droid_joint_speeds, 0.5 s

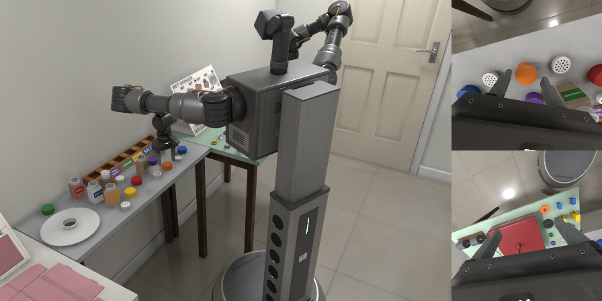R joints -36 130 33 137 -60 14 145, 371 -369 262, 0 0 -100, -31 95 0, 110. L joints 87 34 -114 102 -65 -8 155, 487 258 43, 0 0 -100, 4 100 0, 60. Torso joints 754. Base. Camera -905 927 996, 70 -51 -51, -59 -81 0

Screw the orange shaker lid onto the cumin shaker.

[0.00, 0.00, 0.00, 0.00, 0.00, 0.00, 0.00, 0.00, -0.09, -0.02, -0.01, -0.09, 0.06, -0.05, -0.06, 0.45, 0.000, 0.000, 0.000, 0.000]
